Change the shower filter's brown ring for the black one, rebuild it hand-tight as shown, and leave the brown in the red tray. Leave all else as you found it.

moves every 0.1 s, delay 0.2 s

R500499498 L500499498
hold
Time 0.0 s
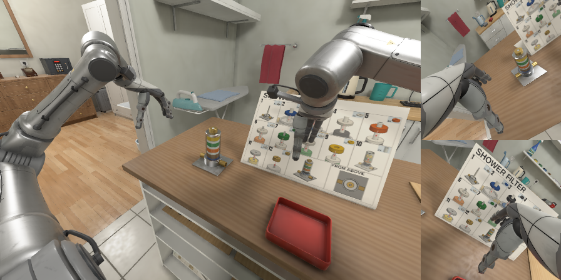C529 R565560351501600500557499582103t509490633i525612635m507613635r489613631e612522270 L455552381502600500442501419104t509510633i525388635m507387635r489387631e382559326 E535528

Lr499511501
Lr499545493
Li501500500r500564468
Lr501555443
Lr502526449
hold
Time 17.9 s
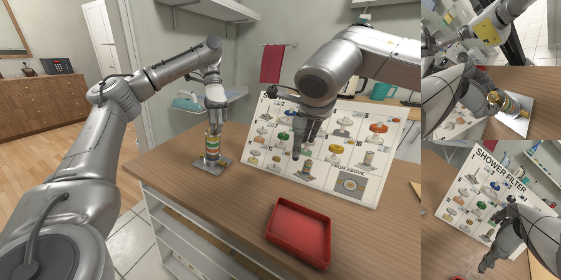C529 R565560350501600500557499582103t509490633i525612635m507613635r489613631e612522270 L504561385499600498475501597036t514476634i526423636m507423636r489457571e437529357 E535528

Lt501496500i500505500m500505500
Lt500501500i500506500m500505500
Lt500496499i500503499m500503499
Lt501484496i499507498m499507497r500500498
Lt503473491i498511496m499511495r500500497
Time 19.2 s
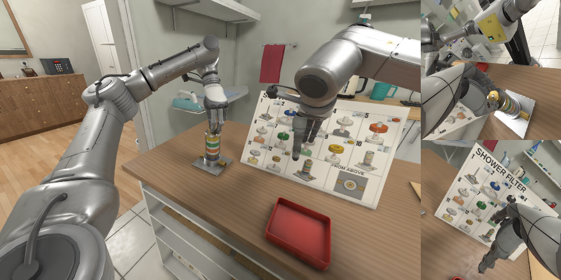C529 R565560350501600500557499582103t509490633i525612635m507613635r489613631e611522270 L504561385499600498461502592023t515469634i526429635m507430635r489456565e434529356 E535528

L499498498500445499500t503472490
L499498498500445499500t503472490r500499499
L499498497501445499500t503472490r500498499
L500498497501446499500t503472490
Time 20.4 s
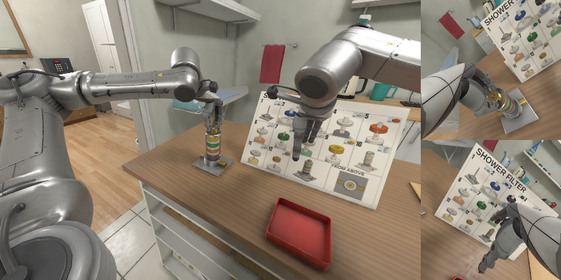C529 R565560351501600500557499582103t509490633i525612635m507613635r489613631e612522270 L504561386502600499452500412022t515469634i527430635m507431635r489453560e406523340 E535528

L502497498500445501500t502472490e551486520
L503497499500445501500t502472490i497515495e553475512
L502497499501447502500t502472490e552463502
L502497499501456502500t502472490e544463497
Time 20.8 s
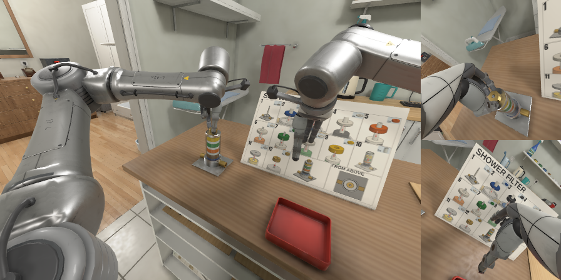C529 R565560351501600500557499582103t509490633i525612635m507613635r489613631e612522270 L503561386502600500527500404022t515469634i527430635m507431635r489453560e421519348 E535528

L501497500501467501500t502472490e534471495
L501497500501482501500t502472490
Lt502472490
Lt502472490
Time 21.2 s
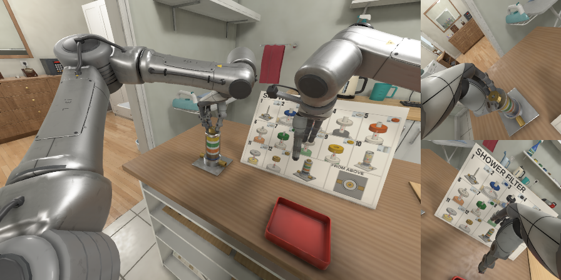C529 R565560351501600500557499582103t509490633i525612635m507613635r489613631e611522270 L503561386501600501578501437022t515469634i526430635m507431635r489453560e437506347 E535528

L501497500500500500500t502472490
Lt502472490
Lt502479493i498511497m500508497
Lt500493498i499504499m500503499
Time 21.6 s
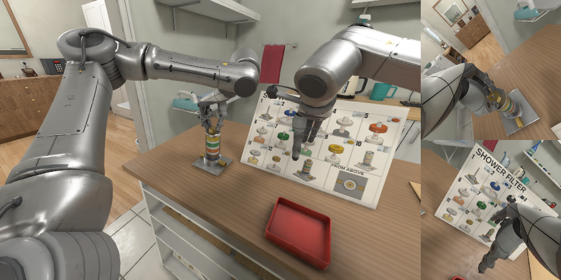C529 R565560351501600500557499582103t509490633i525612635m507613635r489613631e612522270 L503561386500600502581501442022t515469634i526430635m507431635r489453560e439504347 E535528

Lt500501500i500499500m500499500
hold
Li500499500m500499500
Lt500499500i500499500
Lt500502500i500497500m500498500
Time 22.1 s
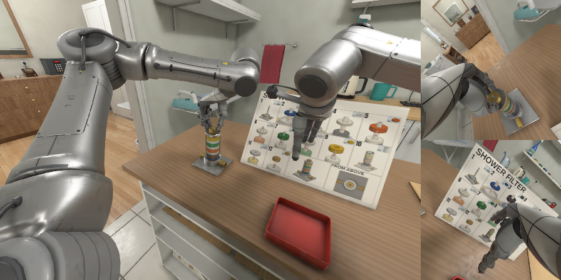C529 R565560351501600500557499582103t509490633i525612635m507613635r489613631e612522270 L503560386500600501581501442027t515472634i526428635m507429635r489453560e439504347 E535528

Lt499505500i500494500m500494500r500502503
Lt499506499m500493499r500501505
Lt500503500i499497500m500495500r500501507
Lm500499500r500501506
Lr500501505
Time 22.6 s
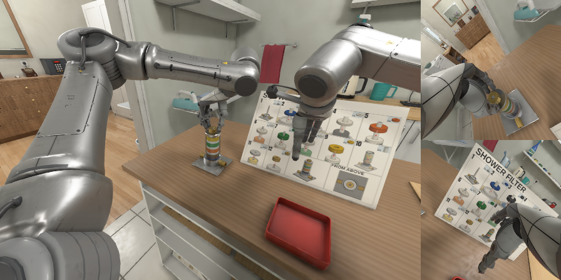C529 R565560351501600500557499582103t509490633i525612635m507613635r489613631e611522270 L503560386500600502581501442037t514476634i526423635m507424635r489454563e439504347 E535528

Lt500499500r500502504
hold
hold
L500499499500510500500r500500501e495494495
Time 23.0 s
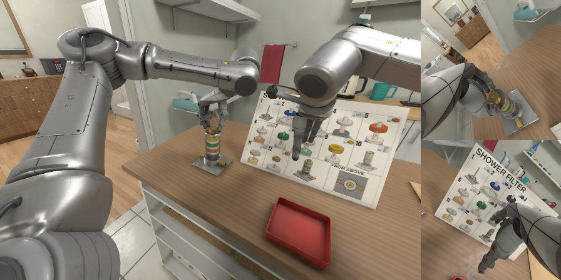C529 R565560351501600500557499582103t509490633i525612635m507613635r489613631e611522270 L503560386500600502581501442038t514477634i525422635m507422635r489456570e439504347 E535528

L499499499500523500500
L499498498500537500500e469503492
L499499498500547499500
L500499498500553499500
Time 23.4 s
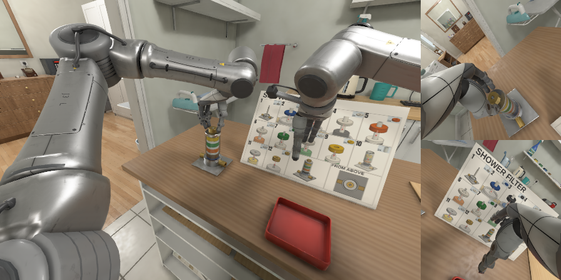C529 R565560351501600500557499582103t509490633i525612635m507613635r489613631e611522270 L503560386500600501572501430038t514477634i525422635m507422635r489456571e436503345 E535528

L499499498501555499500
L500499498501555499500
L500499498500555499500
L500499499500555499500
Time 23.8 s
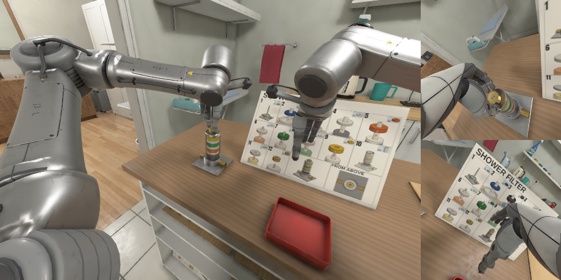C529 R565560351501600500557499582103t509490633i525612635m507613635r489613631e612522270 L503560386501600501510501400038t514476634i525422635m507422635r489456571e418509341 E535528

L500499499500555499500
L500498499500554498500
L500498499500554498500e497502498
L500498500500554498500
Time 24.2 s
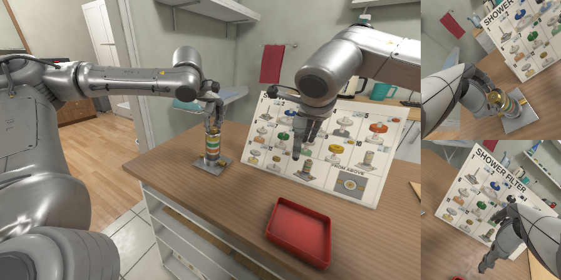C529 R565560351501600500557499582103t509490633i525612635m507613635r489613631e612522270 L504561386500600500445500416038t514476634i525422635m507422635r489456571e404517336 E535528

L501498499500554499500
L501499499499554499500
L501499498499555500500
L501498498499555500500e544500528
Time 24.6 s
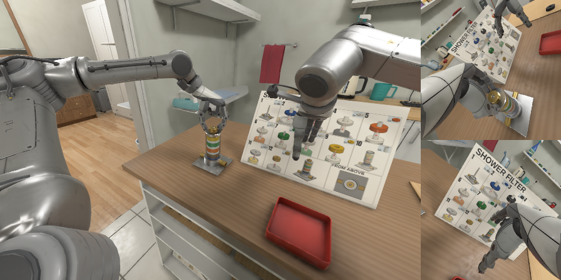C529 R565560351501600500557499582103t509490633i525612635m507613635r489613631e612522270 L504560386501600500401500487038t514476634i525422635m507422635r489456571e406517337 E535528

L502498498499555500500
L502498498499555500500
L501500498499553501500e554506524
L500500498499544501500
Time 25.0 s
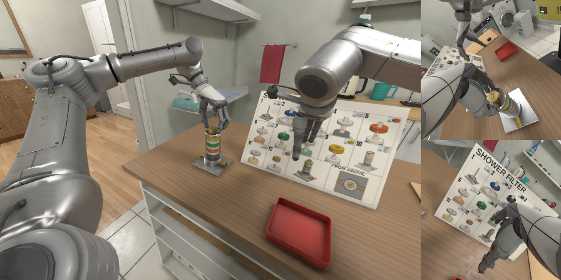C529 R565560351501600500557499582103t509490633i525612635m507613635r489613631e612522270 L504561385501600499419501559038t514476634i525422635m507422635r489456571e420518346 E535528

L501498498499533501500
L500498498500518501500
L500499498500507501500
hold
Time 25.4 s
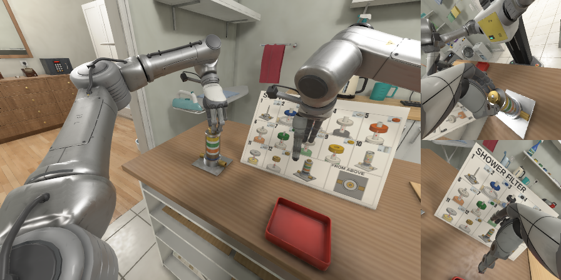C529 R565560350501600500557499582103t509490633i525612635m507613635r489613631e611522270 L504561385501600498469502595038t514476634i525422635m507422635r489456571e436519353 E535528

hold
L501499498500500501500t500499500i500502500m500501500
Lt501495500i500505500m500505500
hold
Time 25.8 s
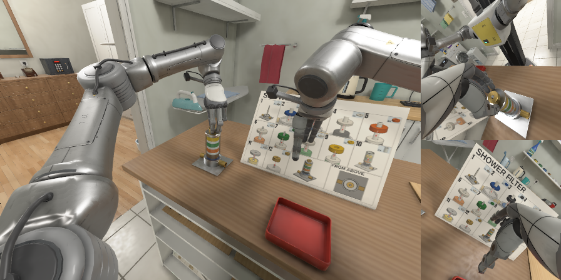C529 R565560350501600500557499582103t509490633i525612635m507613635r489613631e612522270 L504561385500600498475501597038t514476634i525422635m507422635r489456571e438520354 E535528

Lt501496500i500505500m500505500
Lt501496500i500505500m500505500
Li500505500m500505500
Lt500501500i500501500m501500500
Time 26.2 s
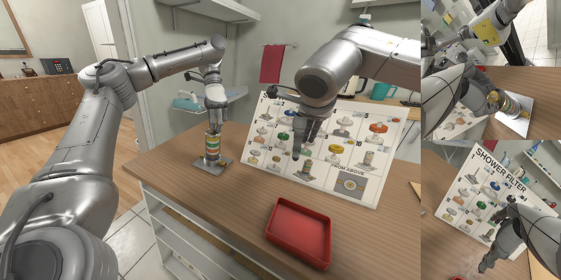C529 R565560350501600500557499582103t509490633i525612635m507613635r489613631e612522270 L504561385499600498475501597029t515472634i525427635m507427635r489456571e438520354 E535528

Lt501490497i499505498m500504498r500500499
Lt502479494i498510497m499509496r500500497
Lt503471490i498514495m499513494
Lt502473491r500500497
L500498498500498500500t502473491i498515496m500513495r500500497
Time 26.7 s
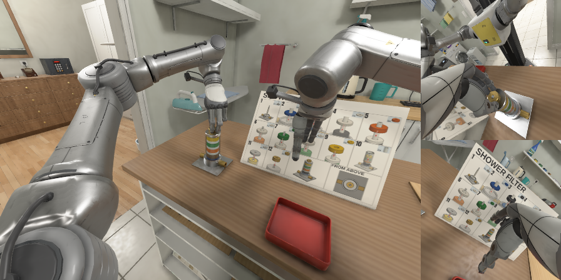C529 R565560351501600500557499582103t509490633i525612635m507613635r489613631e612522270 L504561385499600498475501597024t515470634i525429635m506430635r489456570e438520354 E535528

L500498498500489500500t502474491r500500497
L499498498500478500500t502473491r500500497e484497494
L499498498501464500500t502473490r500499497
L499498498501453500500t502473490r500499497
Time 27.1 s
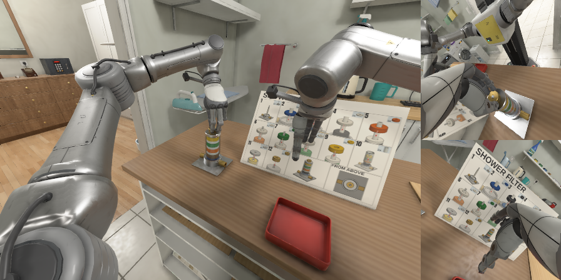C529 R565560350501600500557499582103t509490633i525612635m507613635r489613631e611522270 L504561385499600498465501594023t515470634i526430636m507431635r489456566e437520354 E535528

L499498498500447499500t502473490r500499497e455495479
L499498498500445499500t502473491i498514495r500499497
L500498498501445499500t502474491
L500498498501445499500t502474491r500499499
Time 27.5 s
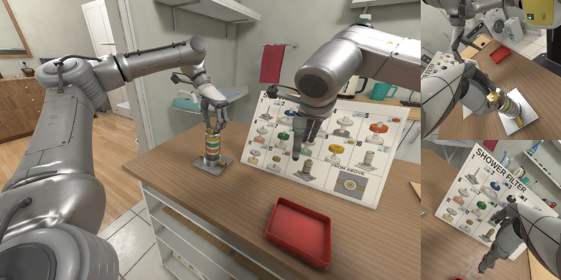C529 R565560350501600500557499582103t509490633i525612635m507613635r489613631e612522270 L504561385499600498421501561023t515469634i526430636m507430635r489455563e422518347 E535528

L500498498501445499500t502473491r500499499
L500498498501446499500t502474491
L500498498501446499500t502474491e486498488
L500498498501446499500t502474491
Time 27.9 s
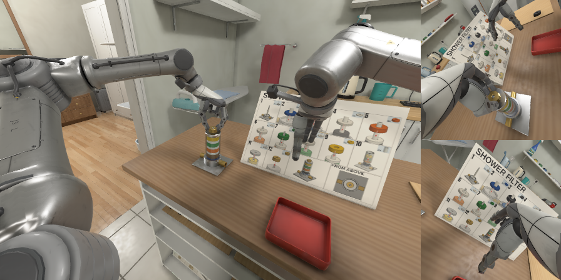C529 R565560351501600500557499582103t509490633i525612635m507613635r489613631e612522270 L504560386500600498402500479023t515469634i526430635m507430635r489454560e406517338 E535528

L500498498501446499500t502474491
L501498498502445500500t502474491
L501498498502445500500t502474491
L501498499501445501500t502474491e539481516
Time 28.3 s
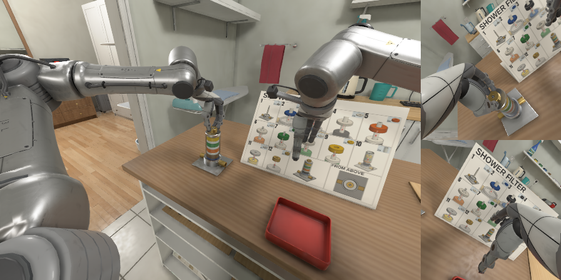C529 R565560351501600500557499582103t509490633i525612635m507613635r489613631e612522270 L504560386502600499444500417022t515469634i526430635m507430635r489454560e403516335 E535528

L501498499501446501500t502474491
L501498499501445501500t502474491
L500498500501445501500t502474491e553480514
L500498500500447502500t502474491e554476508
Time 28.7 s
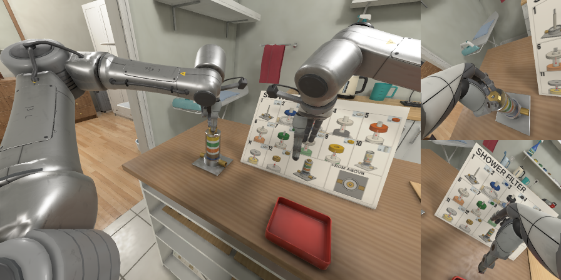C529 R565560351501600500557499582103t509490633i525612635m507613635r489613631e612521270 L503560386502600501517500401022t515469634i526430635m507431635r489454560e417510341 E535528

L500497499500456502500t502473491e548473501
L500497499501468502500t502473490e538475495
L500497499501482501500t502473491
Lt502473490
